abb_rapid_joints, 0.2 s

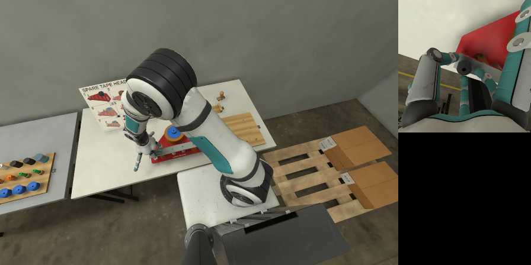R joints -48 36 116 0 28 167, 373 346 986, 0 0 -100, -49 -87 0, 47, tips 0 -31 147, 113 -37 129, 18 25 146, -19 25 147, -113 -36 129. Torso joints 849. Base. Head -15 61. Camera 5 172 1777, 47 -13 -87, -26 -97 0
MoveAbsJ [-47.7,36.3,115.7,0.3,28.2,166.9], vmax, fine, tool0;
g_MoveTo 46.6;
Set_thumb [0.0,-31.3,146.7];
Set_index [112.6,-36.5,129.3];
Set_middle [18.1,25.1,146.3];
Set_ring [-18.9,25.4,146.6];
Set_little [-112.9,-36.5,129.2];
Set_torso [848.6];
Set_base [0.0,0.0,0.0];
Set_head [-15.0,60.9];

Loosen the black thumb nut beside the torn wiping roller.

MoveAbsJ [-47.7,36.3,115.6,0.4,28.2,167.1], vmax, fine, tool0;
g_MoveTo 46.7;
Set_thumb [0.0,-30.8,146.7];
Set_index [113.2,-36.9,128.8];
Set_middle [18.4,25.3,146.5];
Set_ring [-18.9,25.2,146.7];
Set_little [-112.8,-36.4,129.3];
Set_base [-0.2,-0.2,0.0];
